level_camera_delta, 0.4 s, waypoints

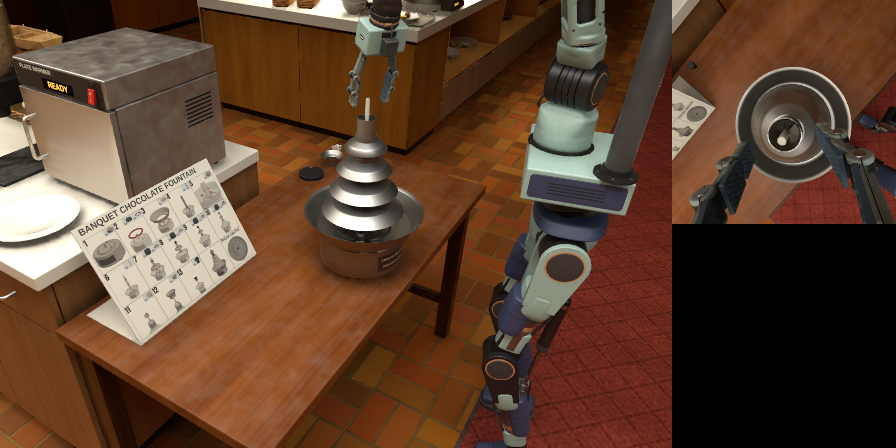R 85 446 1244, -11 97 22, 92 1 40, 70. Base. Camera 923, 1 54 84, 100 -1 0

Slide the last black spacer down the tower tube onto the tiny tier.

R497466541499499499500 B500500500
